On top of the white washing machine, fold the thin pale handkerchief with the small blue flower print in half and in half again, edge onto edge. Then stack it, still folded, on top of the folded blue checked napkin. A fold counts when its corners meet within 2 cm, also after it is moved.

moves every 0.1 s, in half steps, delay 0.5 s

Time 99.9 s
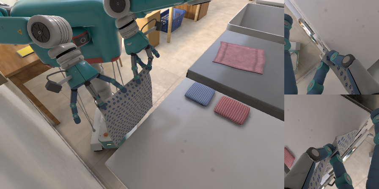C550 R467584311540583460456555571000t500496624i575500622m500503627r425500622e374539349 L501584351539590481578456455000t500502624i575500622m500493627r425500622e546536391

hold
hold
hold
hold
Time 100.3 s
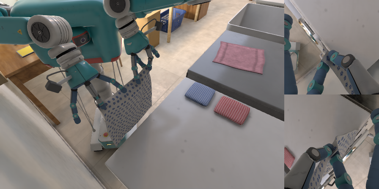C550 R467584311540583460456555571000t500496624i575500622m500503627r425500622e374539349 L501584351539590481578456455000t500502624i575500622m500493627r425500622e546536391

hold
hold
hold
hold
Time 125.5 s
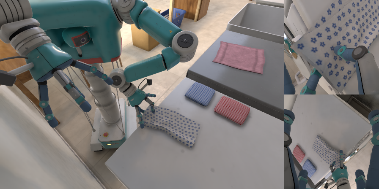C550 R464564300547581465453557567126t500427623i573500623m500573624r427500623e376541349 L500641342560574469573434482019t500513624i596500608m500482623r408500612e536581376

L495502503t500494499m500506499
L495500503m500508499
Lt500496498m500510498
Lm500511499
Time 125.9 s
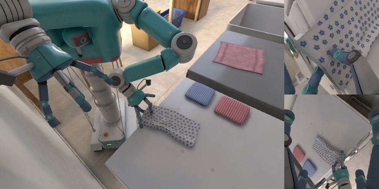C550 R464564300547581465453557567126t500427623i573500623m500573624r427500623e376541349 L499642342560574469573434481006t500506624i596500608m500487624r408500612e535582376

Lt500491495m500516495
Lt500479488i497500503m500528481r499500499
Lt500471478i495500504m500538465r501500501
Lt500468475i495500504m500541460r504500503
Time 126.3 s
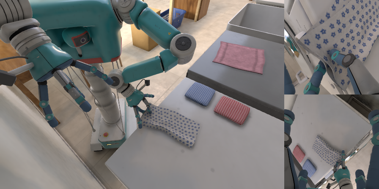C550 R464564300547581465453557567126t500427623i573500623m500573624r427500623e376541349 L498642343560574469573434482003t500504625i596500608m500488626r407500612e535583375

L499500502i495500504r504500503
Li495500504r504500503
Li495500504r505500503
Li494500504
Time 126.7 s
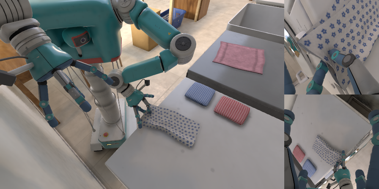C550 R463564300547581465453557567126t500427623i573500623m500573624r427500623e376541349 L498642343560574469573434481000t500504625i595500609m500490627r408500612e534583375

Li494500504r503500502
L503488500505502507500i494500503r504500502
L507470498510504516500i494500503r504500502
L514458493513504522500i495500503
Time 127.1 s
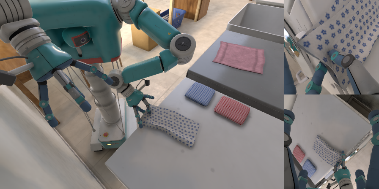C550 R463564300547581465453557567126t500427623i573500623m500573624r427500623e376541349 L498642343560574469573434482000t500503625i590500614m500489627r412500615e534583375

L518452492514504523500i495500503r503500502e539446529
L523448489514506523500r504500502e539442534
L530448484514506523500i498500501r503500501e539442540
L538452481513506525500r501500500
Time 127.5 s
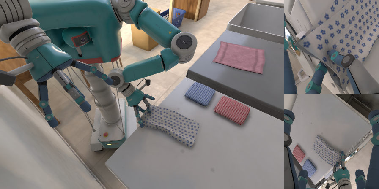C550 R463564300547581465453557567126t500427623i573500623m500573624r427500623e376541349 L498642343558576470574436480000t500503625i583500618m500489627r417500618e535582376

L543456479513506525500r501500500
L548458476514506523500r502500501
L551462473514506523500
L552470471514506523500
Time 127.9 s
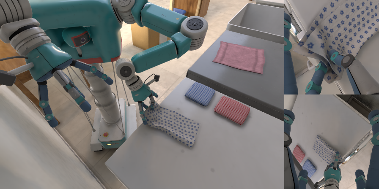C550 R463564300547581465453557567126t500427623i573500623m500573624r427500623e376541349 L503631340541588478583454470000t500503625i577500622m500489627r422500621e544571382

L555478471514506523500
L554488473513506522500
L551494473511506523500
L549504474511506523500
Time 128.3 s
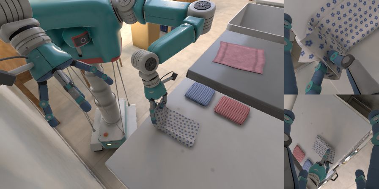C550 R464564300547581465453557567126t500427623i573500623m500573624r427500623e376541349 L512622335524596487589473462000t500502624i576500622m500489627r424500622e551561392

L548512476513508522500
L544518477513508522500
L541522478511506523500
L538528481511506523500
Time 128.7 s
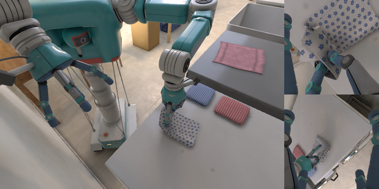C550 R464564300547581465453557567126t500427623i573500623m500573624r427500623e376541349 L523619330508600496590491457000t500502624i576500622m500489627r425500622e552558396

L533534484511506523500t500472477
L522526490510504516500
L508510497503502505500
hold
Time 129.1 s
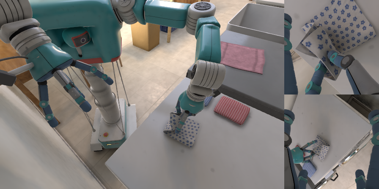C550 R464564300547581465453557567126t500427623i573500623m500573624r427500623e376541349 L534623324488599507587514453000t500501624i576500622m500488627r425500622e551562392

hold
hold
L502498501
hold
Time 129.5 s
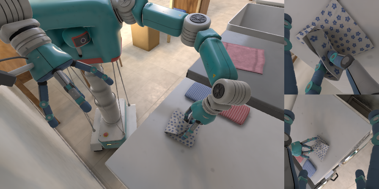C550 R464564299547581465453557567126t500427623i573500623m500573624r427500623e376541349 L539629321473595516582531452000t500501624i576500622m500488627r425500622e546568384

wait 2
L508508497505498510500
L515522492510496516500
L515526492508496515500
L511524494505496510500
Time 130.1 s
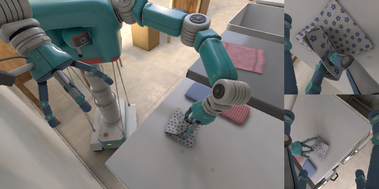C550 R464564300547581465453557567126t500427623i573500623m500573624r427500623e376541349 L539629321474595516582530451000t500501624i576500622m500488627r425500622e545568384

L508522497503496508500
L507520498505496507500
L503512500
hold
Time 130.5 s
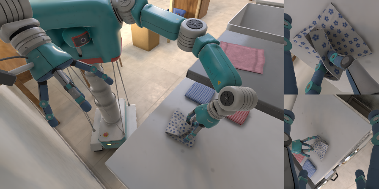C550 R464564300547581465453557567126t500427623i573500623m500573624r427500623e376541349 L541633320466592519580539455000t500501624i576500622m500488627r425500622e542571380

hold
hold
L502496501
hold
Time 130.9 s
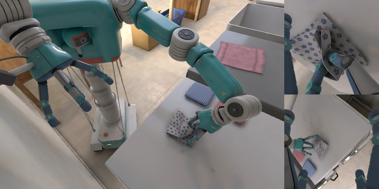C550 R464564300547581465453557567126t500427623i573500623m500573624r427500623e376541349 L543638319460589521579545459000t500501624i576500622m500488627r425500622e533575372

L499496502499500502500
hold
L500498503
Lt500475479i501500499r498500499
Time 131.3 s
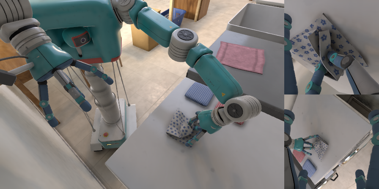C550 R464564300547581465453557567126t500427623i573500623m500573624r427500623e376541349 L543638319460589521579545459000t500501624i576500622m500488627r425500622e533576371

Lt500499497i511500494r487500493
Lt500509500i512500493r487500492
Lt500509500i510500493r488500493
Lt500509499i506500495r491500494
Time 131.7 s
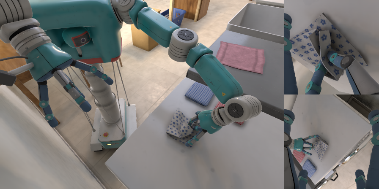C550 R464564300547581465453557567126t500427623i573500623m500573624r427500623e376541349 L543638319460589521579545458000t500501624i576500622m500488627r425500622e533576371

Lt500505497i506500495
Lt500499496r497500497
Lt500494496r497500497
Lr496500496
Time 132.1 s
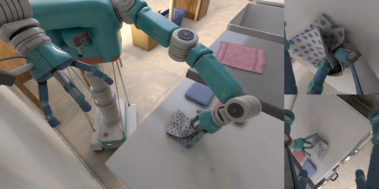C550 R464564300547581465453557567126t500427623i573500623m500573624r427500623e376541349 L543638319460589521579545459000t500516627i586500617m500505619r415500617e533576372

hold
hold
Lt500493498r495500495
Lt500493497
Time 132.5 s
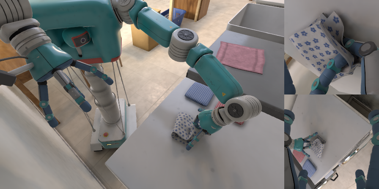C550 R464564300547581465453557567126t500427623i573500623m500573624r427500623e376541349 L543638319460589521579545459000t500529626i591500612m500523602r407500612e533576372

Lt500493497
Lt500509500r495500496
Lt500503498
Lt500483497r497500497
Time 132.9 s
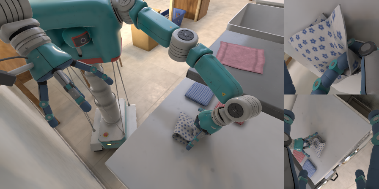C550 R464564300547581465453557567126t500427623i573500623m500573624r427500623e376541349 L543638319460589521579545459000t500526624i592500611m500528594r407500612e533576372

Lt500484499r501500501
Lt500484498r503500502
Lt500482495
Lt500480494r502500502
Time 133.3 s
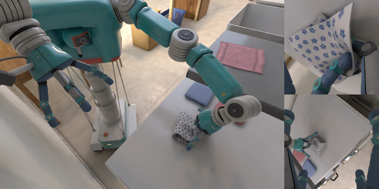C550 R464564300547581465453557567126t500427623i573500623m500573624r427500623e376541349 L543638319460589521579545459000t500527623i592500611m500530591r405500609e533576372

Lt500480493r501500501
Lt500479492
Lt500478491
hold
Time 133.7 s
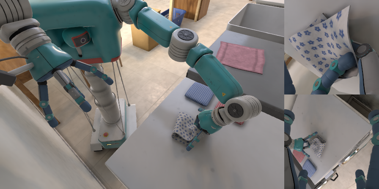C550 R464564300547581465453557567126t500427623i573500623m500573624r427500623e376541349 L543638319460589521579545459000t500521624i592500611m500528591r405500610e533576372

hold
L493490505
L485484511
L480480517
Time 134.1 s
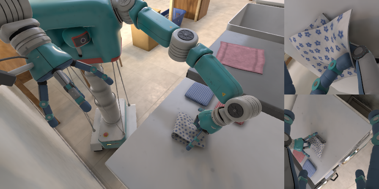C550 R464564300547581465453557567126t500427623i573500623m500573624r427500623e376541349 L543638319460589521579545459000t500517624i592500611m500525593r407500611e533576372

L474478520
L470478519
L469482520
L470484522
L473486522
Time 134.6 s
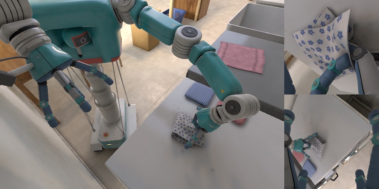C550 R464564300547581465453557567126t500427623i573500623m500573624r427500623e376541349 L541636320460589521579545458000t500517625i592500611m500525593r407500611e537575375

L478490516
L484494512502500501500
L491496508
hold
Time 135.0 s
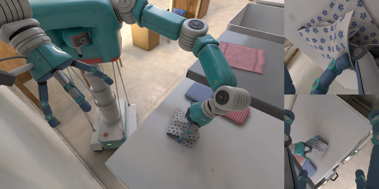C550 R464564300547581465453557567126t500427623i573500623m500573624r427500623e376541349 L535632324460589521579545458000t500517625i592500611m500525593r407500611e544573383

hold
hold
hold
L505504497
